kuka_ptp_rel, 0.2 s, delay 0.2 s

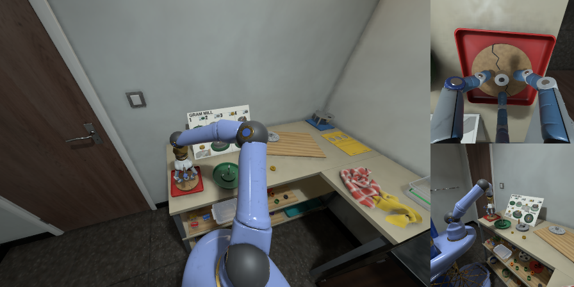R joints -140 -48 -115 102 -49 64 -8, 523 36 50, 0 0 -100, 64 77 0, 46, tips 0 -31 147, 27 15 147, -26 16 147. Torso joints 488. Base. Camera 16 113 683, 69 -35 -64, -45 -89 0

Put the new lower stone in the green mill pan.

PTP_REL {A1 3.64, A2 2.56, A3 3.28, A4 -1.18, A5 2.66, A6 3.46, A7 -2.97}
GRIP(43.5)
SET_index({index_x 0.0, index_y -1.0, index_z -0.5})
SET_middle({middle_x 1.1, middle_y 0.0, middle_z -0.6})
